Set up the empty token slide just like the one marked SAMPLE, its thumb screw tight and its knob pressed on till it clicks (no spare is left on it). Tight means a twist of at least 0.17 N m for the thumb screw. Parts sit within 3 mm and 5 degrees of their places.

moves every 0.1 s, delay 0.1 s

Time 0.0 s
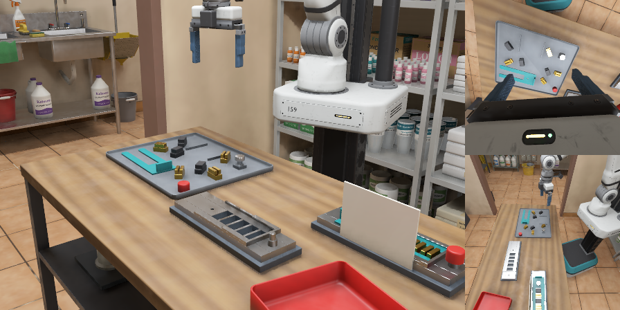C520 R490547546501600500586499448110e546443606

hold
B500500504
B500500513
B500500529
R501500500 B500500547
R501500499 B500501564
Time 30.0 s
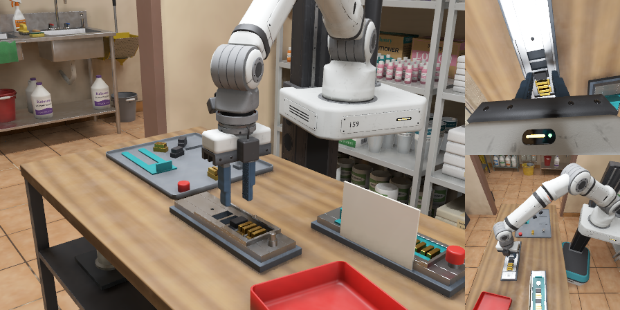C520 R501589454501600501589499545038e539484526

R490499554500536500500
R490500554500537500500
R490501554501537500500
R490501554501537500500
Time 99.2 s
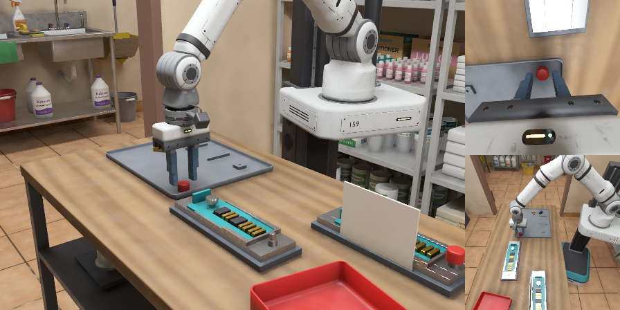C520 R472601496500600499421499438037e522479543

hold
hold
R500500500500500500475
hold
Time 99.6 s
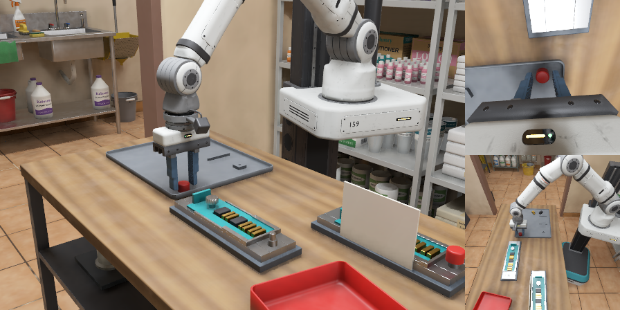C520 R472603496500600499421499438037e522480543

hold
hold
hold
hold
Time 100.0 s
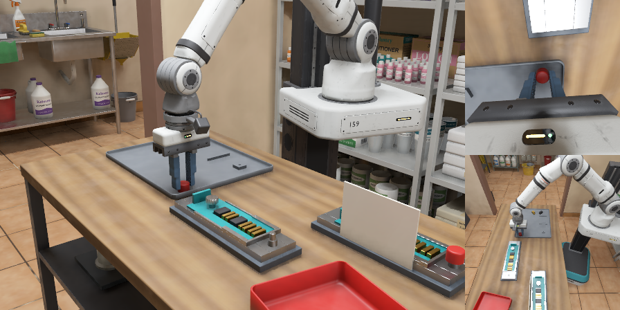C520 R472603496500600499421499438025e522480543

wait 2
R500490500
R500479499
R502467496
R507463489
R516468473
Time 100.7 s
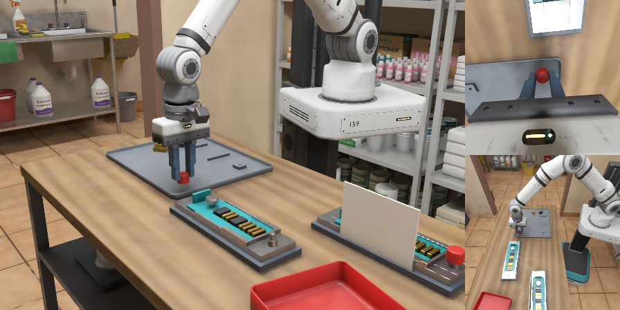C520 R473594495500600499421499438025e525475545

R526480458
R533492447
R536498443
R537500442
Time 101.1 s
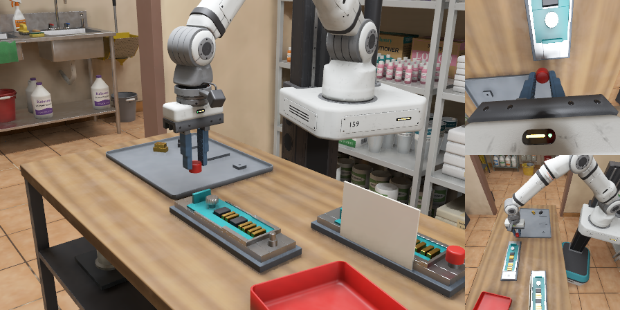C520 R483587478500600499421499438025e533476537

R537501442
R537500442
R536499442
R536499443
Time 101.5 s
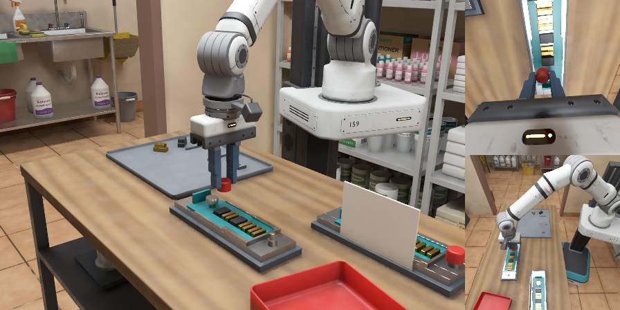C520 R496587458500600499421499438025e538483527

R535501445
R531502452
R524504462
R514508477
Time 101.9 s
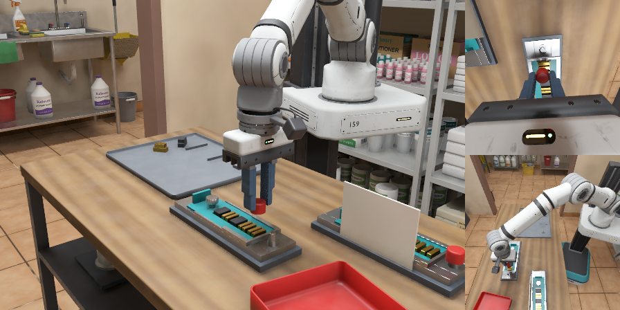C520 R512587434500600499421499438025e546498514

R507512488
R502509496
hold
hold
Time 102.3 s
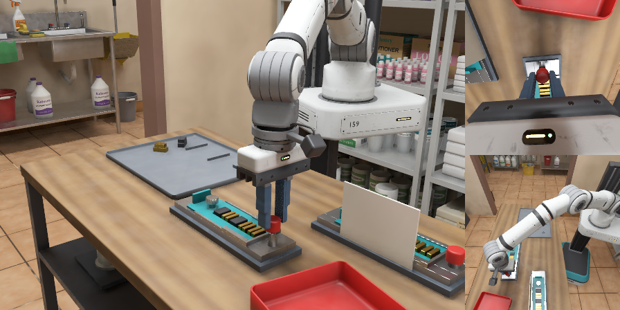C520 R514591429500600499421499438025e547503512

R500500501
hold
R500501500
R500502500
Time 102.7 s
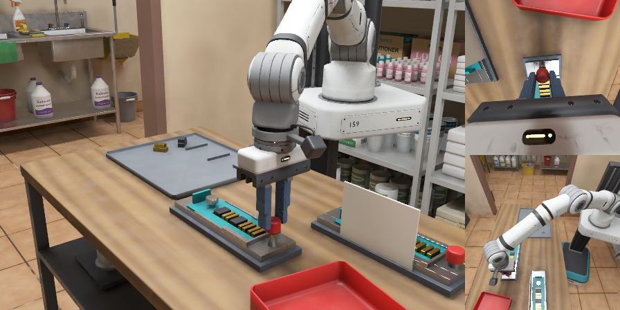C520 R514591430500600499421499438025e547503512

R500504500
R500505500
R500505500
R500505500
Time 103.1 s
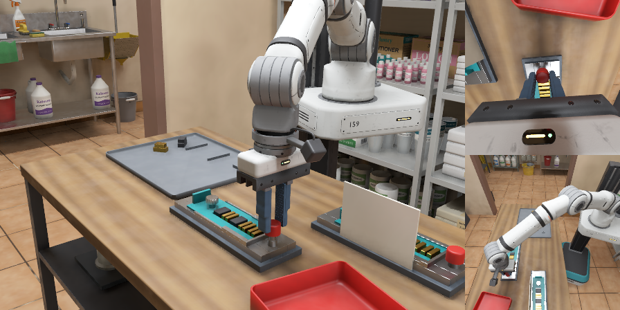C520 R514592430500600499421499438025e547503512

R500505500
R500506500
R500505500
R500505500
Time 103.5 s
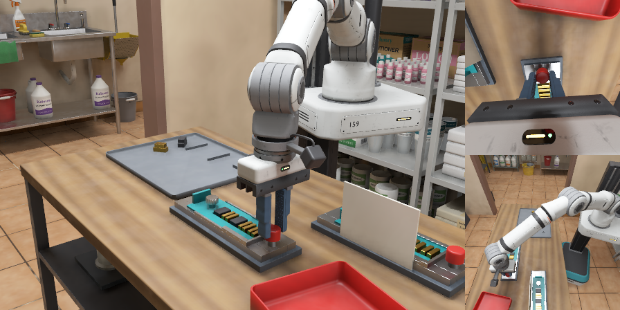C520 R514595429500600499421499438025e547505511

R500506500
R500507500
R500508500
hold
R500501500
hold
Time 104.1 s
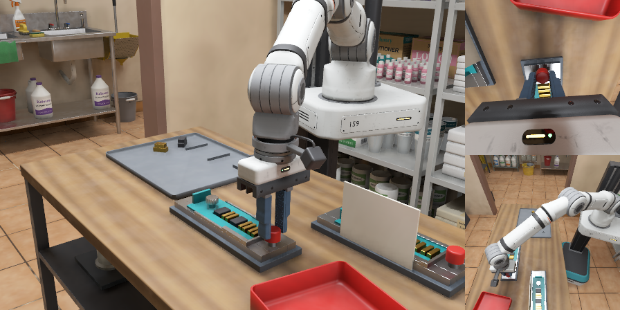C520 R515595429500600498421499438025e547505511

hold
hold
hold
hold
R500501500501500500515
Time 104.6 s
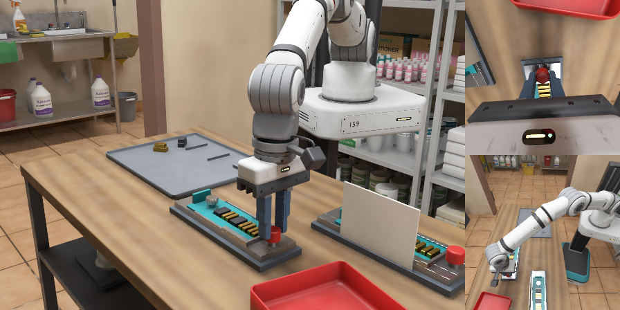C520 R515595429500600499421499438025e547505511

R500501500501500500513
hold
hold
R500496500
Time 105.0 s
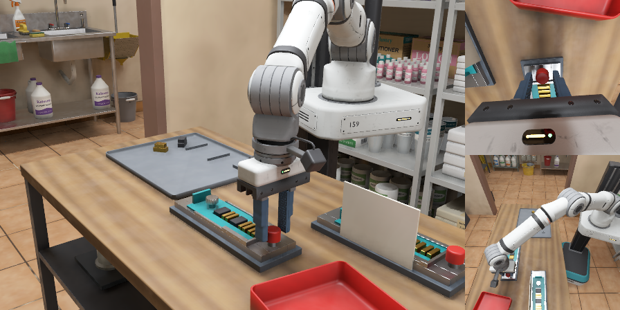C520 R515595429500600500421500438038e547506511

R499488500
R500476501
R501464503
R503458509500500500532
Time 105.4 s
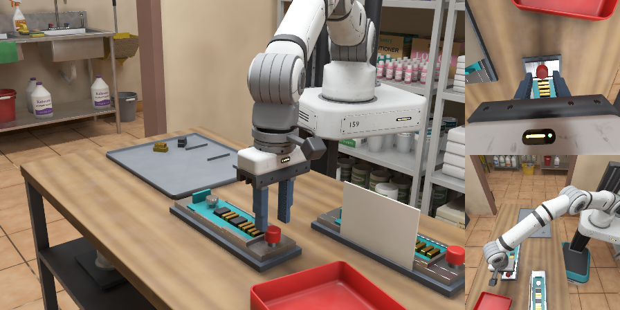C520 R514589430500600499421500438038e547503512

R506458517
R510462526
R512467532
R512474531
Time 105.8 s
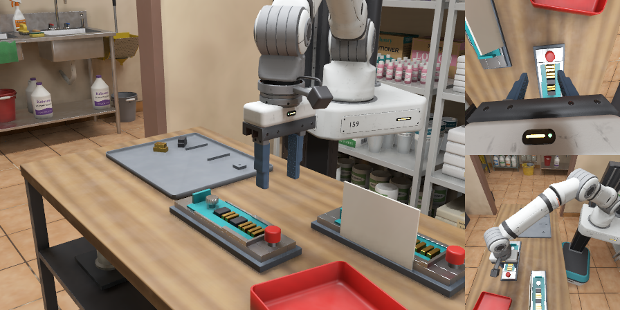C520 R518572439500600499421499438064e550484521

R509481524
R506488515
hold
R501499502
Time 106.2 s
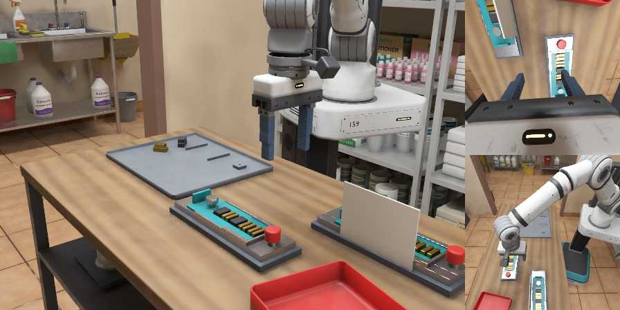C520 R521566446500600499421499438070e552476526

hold
hold
hold
hold
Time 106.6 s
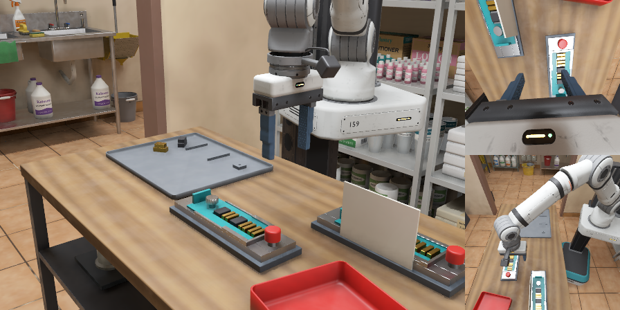C520 R521566446500600499421500438070e553475527

hold
hold
hold
hold
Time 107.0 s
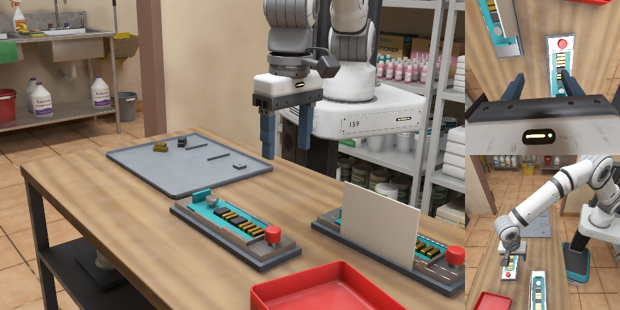C520 R521566446500600500421500438070e553475527

done
